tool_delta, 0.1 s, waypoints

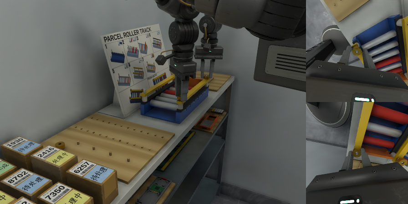R 226 323 1080, 0 100 0, -100 0 6, 24. L 95 323 843, 0 100 1, -31 0 95, 36. Camera 1247, 0 38 92, 100 0 0

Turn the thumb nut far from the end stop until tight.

R502500501500501540489 L500500500500500459500
